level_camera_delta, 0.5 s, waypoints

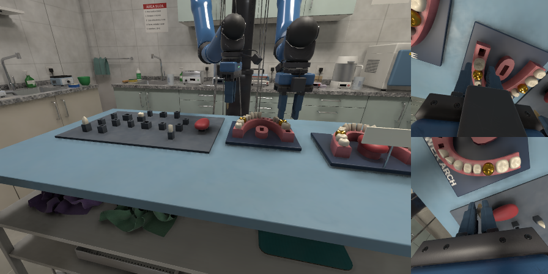R 87 134 681, 0 100 0, -42 0 -91, 13. L 254 162 568, 0 100 1, -100 0 6, 32. Base. Camera 1151, 0 38 92, 100 0 0

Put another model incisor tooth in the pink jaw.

R524500500500500500487 L528493461499440499495 B500500500
